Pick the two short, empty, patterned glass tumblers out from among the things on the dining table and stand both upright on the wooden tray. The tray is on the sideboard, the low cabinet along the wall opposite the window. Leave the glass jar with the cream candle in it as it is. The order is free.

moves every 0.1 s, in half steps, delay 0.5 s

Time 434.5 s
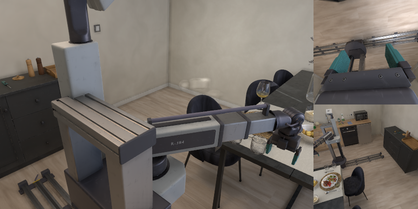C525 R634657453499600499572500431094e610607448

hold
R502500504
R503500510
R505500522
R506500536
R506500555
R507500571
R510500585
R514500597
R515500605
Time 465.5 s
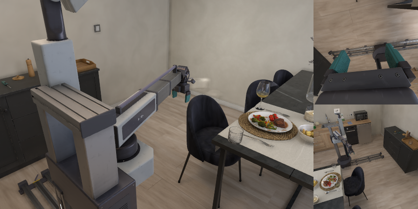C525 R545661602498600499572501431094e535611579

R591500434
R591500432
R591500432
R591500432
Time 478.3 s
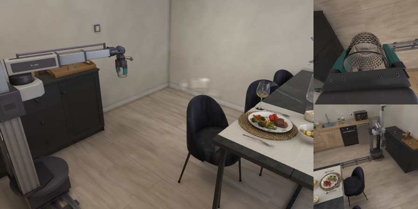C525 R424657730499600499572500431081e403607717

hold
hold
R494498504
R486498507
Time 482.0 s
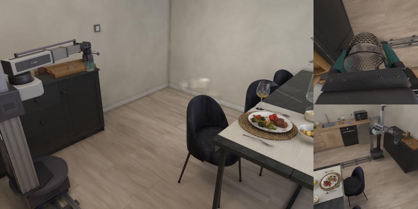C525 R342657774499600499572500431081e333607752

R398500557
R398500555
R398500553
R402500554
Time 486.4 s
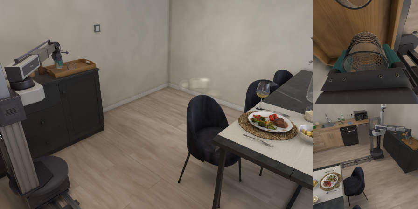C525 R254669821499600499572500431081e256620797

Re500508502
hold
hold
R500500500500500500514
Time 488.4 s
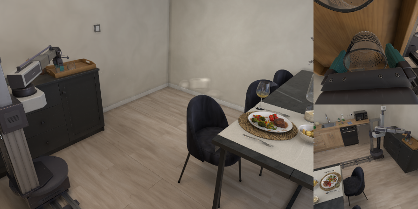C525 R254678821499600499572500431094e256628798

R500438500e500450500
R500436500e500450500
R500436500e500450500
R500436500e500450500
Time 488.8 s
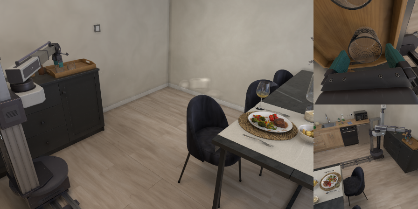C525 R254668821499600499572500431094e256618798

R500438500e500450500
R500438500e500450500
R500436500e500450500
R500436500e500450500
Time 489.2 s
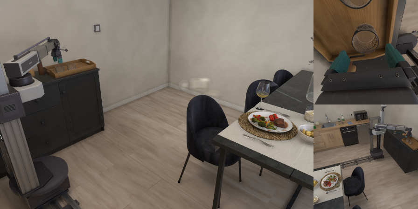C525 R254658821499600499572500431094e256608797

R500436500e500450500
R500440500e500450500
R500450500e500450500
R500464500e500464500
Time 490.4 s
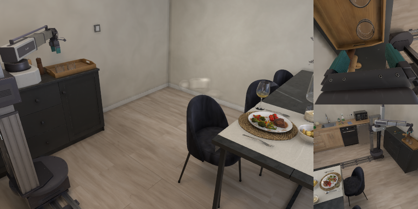C525 R254636821499600499572500431094e256586797

hold
hold
hold
hold
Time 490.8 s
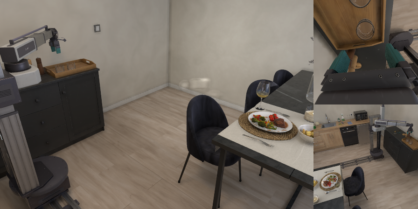C525 R254636821499600499572500431094e256586797

hold
hold
hold
hold
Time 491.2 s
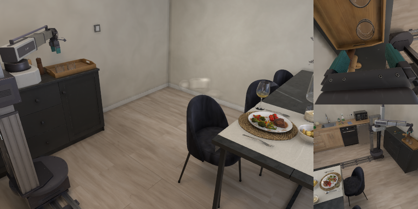C525 R254636821499600499572500431094e256586797

done
